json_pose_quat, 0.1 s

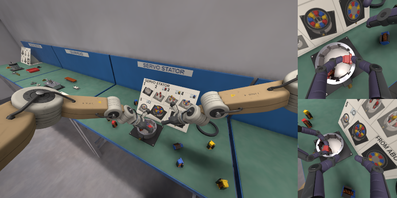R 506 -119 151, 57 33 -76, 50 -86 0, 37, tips 0 -27 146, 0 27 147. L 505 -17 92, 31 -50 -81, -85 -52 -1, 17, tips 0 16 145, 0 -17 146. Base. Head -1 37. Camera 108 -2 612, 80 -2 -60, -2 -100 0
{"right": {"position": [0.506, -0.119, 0.151], "rotation": [0.091, -0.904, -0.245, -0.338], "gripper": 0.037, "thumb": [0.000, -0.027, 0.146], "index": [0.000, 0.027, 0.147]}, "left": {"position": [0.505, -0.017, 0.092], "rotation": [0.149, 0.828, -0.466, 0.273], "gripper": 0.017, "thumb": [0.000, 0.016, 0.145], "index": [0.000, -0.017, 0.146]}, "base": [0.000, 0.000, 0.000], "head": [-0.023, 0.640]}

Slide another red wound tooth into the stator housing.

{"right": {"rotation": [0.092, -0.904, -0.245, -0.338], "gripper": 0.038}, "left": {"position": [0.504, -0.017, 0.087], "rotation": [0.151, 0.828, -0.467, 0.273], "gripper": 0.002, "thumb": [0.000, -0.014, 0.128], "index": [0.000, 0.027, 0.117]}}
